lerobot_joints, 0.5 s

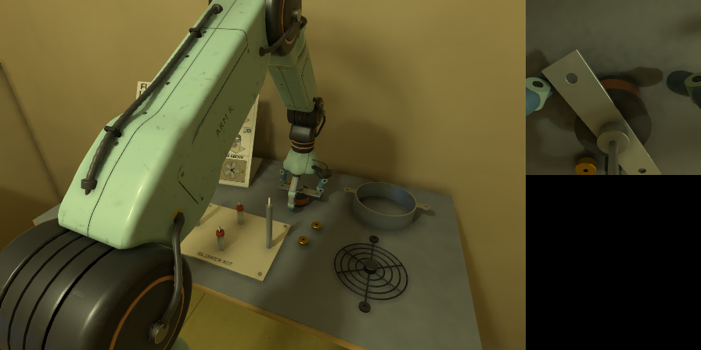R joints 1 46 82 0 45 -122, 565 -9 25, -1 0 -100, -51 86 1, 102, tips 0 -59 147, 51 29 147, -51 29 147. Torso joints 280. Base. Camera -113 -190 526, 78 34 -53, 39 -92 0
{"j1.pos": 1.0, "j2.pos": 45.9, "j3.pos": 82.4, "j4.pos": 0.4, "j5.pos": 44.5, "j6.pos": -121.6, "grip.pos": 72, "thumb_x.pos": 0.0, "thumb_y.pos": -59.0, "thumb_z.pos": 146.8, "index_x.pos": 50.8, "index_y.pos": 29.5, "index_z.pos": 146.6, "middle_x.pos": -50.8, "middle_y.pos": 29.4, "middle_z.pos": 146.6, "t1.pos": 280.0, "forward.pos": 0.0, "left.pos": 0.0, "turn_left.pos": 0.0}

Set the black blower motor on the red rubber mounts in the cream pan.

{"j1.pos": 1.0, "j2.pos": 45.9, "j3.pos": 82.4, "j4.pos": 0.3, "j5.pos": 44.5, "j6.pos": -121.6, "grip.pos": 41, "thumb_x.pos": 0.0, "thumb_y.pos": -35.1, "thumb_z.pos": 146.9, "index_x.pos": 31.1, "index_y.pos": 17.7, "index_z.pos": 146.7, "middle_x.pos": -31.0, "middle_y.pos": 17.7, "middle_z.pos": 146.6, "t1.pos": 280.0, "forward.pos": 0.0, "left.pos": 0.0, "turn_left.pos": 0.0}
